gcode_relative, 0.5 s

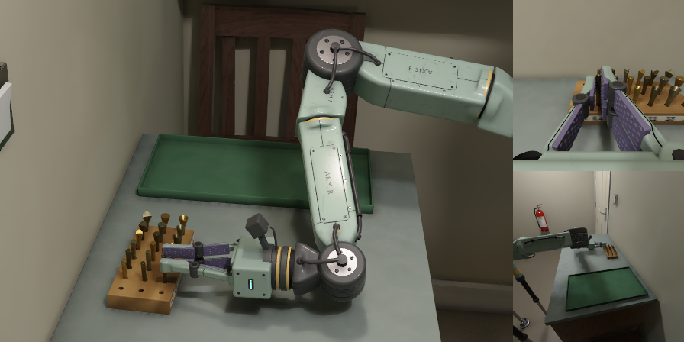R 799 254 64, 100 -6 -6, -6 -100 1, 6. Base. Camera 635 1270 790, 4 -87 -49, -100 -7 4

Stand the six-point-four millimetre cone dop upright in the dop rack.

G91 G1 X-0.1 Y0.2 Z-6.1 A0.0 B0.0 C0.0 S0.0
